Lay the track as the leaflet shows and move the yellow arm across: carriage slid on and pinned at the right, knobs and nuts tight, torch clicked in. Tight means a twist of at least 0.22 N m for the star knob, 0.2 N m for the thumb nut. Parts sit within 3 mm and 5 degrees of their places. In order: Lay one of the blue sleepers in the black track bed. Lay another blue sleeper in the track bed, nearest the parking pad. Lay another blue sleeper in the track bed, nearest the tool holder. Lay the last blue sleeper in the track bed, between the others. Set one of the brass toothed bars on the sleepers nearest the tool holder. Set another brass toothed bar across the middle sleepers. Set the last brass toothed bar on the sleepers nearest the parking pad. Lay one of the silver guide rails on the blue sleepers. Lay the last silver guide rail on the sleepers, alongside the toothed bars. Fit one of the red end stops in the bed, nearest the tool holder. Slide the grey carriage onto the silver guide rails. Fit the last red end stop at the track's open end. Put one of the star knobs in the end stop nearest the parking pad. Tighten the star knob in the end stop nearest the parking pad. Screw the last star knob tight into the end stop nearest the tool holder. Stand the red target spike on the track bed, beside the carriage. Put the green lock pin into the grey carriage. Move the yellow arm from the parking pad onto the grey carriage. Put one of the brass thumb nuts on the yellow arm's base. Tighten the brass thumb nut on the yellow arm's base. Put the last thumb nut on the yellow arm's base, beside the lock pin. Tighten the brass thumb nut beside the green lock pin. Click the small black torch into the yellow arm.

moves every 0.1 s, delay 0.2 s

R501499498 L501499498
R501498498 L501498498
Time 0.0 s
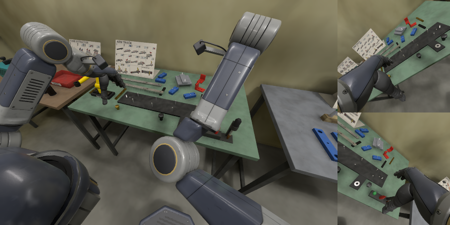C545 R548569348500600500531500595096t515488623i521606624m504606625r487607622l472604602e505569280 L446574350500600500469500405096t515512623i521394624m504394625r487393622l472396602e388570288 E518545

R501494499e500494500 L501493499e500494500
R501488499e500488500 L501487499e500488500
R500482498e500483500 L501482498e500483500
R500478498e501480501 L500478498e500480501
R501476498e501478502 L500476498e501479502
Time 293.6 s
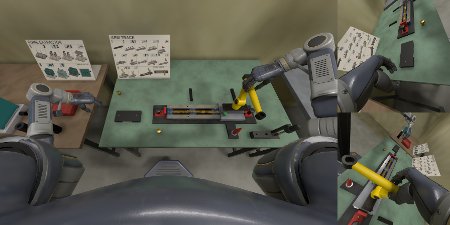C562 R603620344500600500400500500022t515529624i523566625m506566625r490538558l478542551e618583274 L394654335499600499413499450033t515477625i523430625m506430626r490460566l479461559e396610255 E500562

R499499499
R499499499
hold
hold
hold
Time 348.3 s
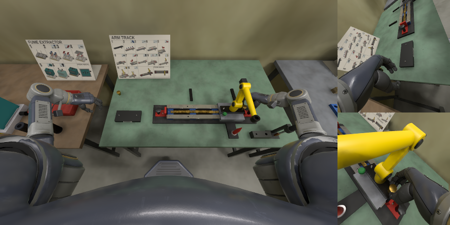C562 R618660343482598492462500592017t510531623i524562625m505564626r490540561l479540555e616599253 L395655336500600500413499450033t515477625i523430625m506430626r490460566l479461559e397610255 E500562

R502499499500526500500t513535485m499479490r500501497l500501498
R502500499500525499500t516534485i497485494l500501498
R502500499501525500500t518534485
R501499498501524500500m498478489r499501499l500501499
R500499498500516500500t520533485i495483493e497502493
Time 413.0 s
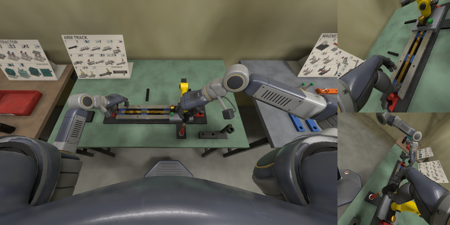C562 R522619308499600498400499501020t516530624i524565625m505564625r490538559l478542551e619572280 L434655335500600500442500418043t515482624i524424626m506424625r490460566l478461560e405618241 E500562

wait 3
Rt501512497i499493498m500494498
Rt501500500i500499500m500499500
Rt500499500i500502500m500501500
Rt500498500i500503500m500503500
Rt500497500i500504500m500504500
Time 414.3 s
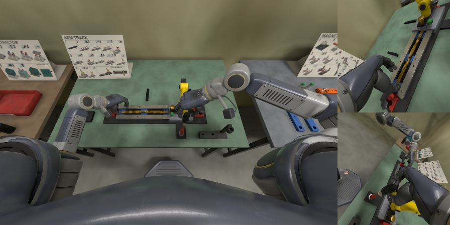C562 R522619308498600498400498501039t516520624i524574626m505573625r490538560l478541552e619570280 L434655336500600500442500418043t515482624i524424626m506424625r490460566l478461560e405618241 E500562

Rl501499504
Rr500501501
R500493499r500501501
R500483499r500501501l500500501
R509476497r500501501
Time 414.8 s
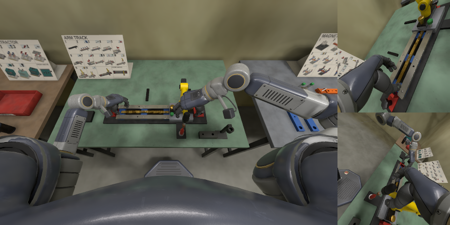C562 R522619308498600498400498501065t515507624i523587626m506587625r490539564l479539559e619570280 L434655336500600500442500418043t515482624i524424626m506424625r490460566l478461560e405618241 E500562

R524477494r500501501
R537482491e517495463
R545488489e517499454
R543492490e512501457
R535495492
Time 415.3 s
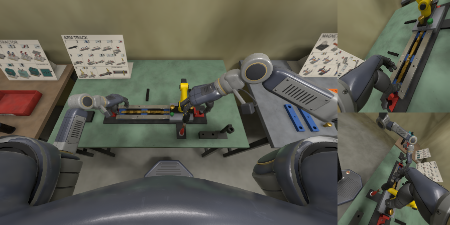C562 R531608306498600499400498501065t515507624i523587626m506587625r490540566l479539559e624567271 L434655335500600500442500418043t515482624i524424626m506424625r490460566l478461560e405618241 E500562

R522497495
R509498498
hold
hold
hold
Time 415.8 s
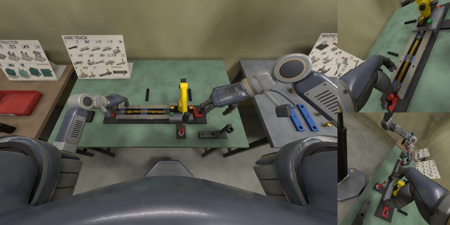C562 R547605304498600499400498501065t515507624i523587626m506587625r490540566l479539559e627568255 L434654336500600500442500418043t515482624i524424626m506424625r490460566l478461560e404618241 E500562

R500500498
hold
hold
hold
hold
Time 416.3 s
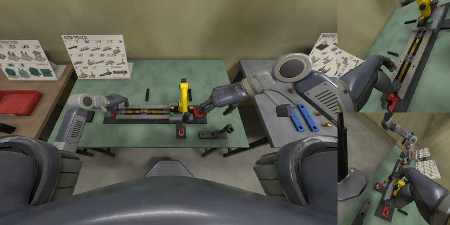C562 R547605303498600498400498501065t515507624i523587626m506587625r490540566l479539559e628568255 L434654336500600500442500418043t515482624i524424626m506424625r490460566l478461560e405618241 E500562

hold
hold
hold
hold
hold
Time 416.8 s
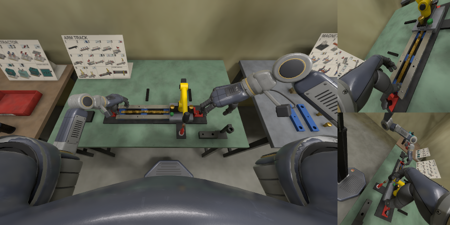C562 R547605303498600498400498501065t515507624i523587626m506587625r490540566l479539559e628568254 L434655336500600500442500418043t515482624i524424626m506424625r490460566l478461560e405618241 E500562

hold
hold
hold
hold
hold
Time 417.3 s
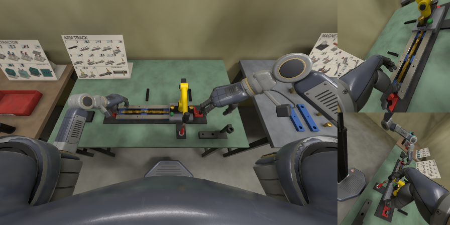C562 R547605303498600498400498501065t515507624i523587626m506587625r490540566l479539559e628568255 L434655336500600500442500418043t515482624i524424626m506424625r490460566l478461560e405618241 E500562

done
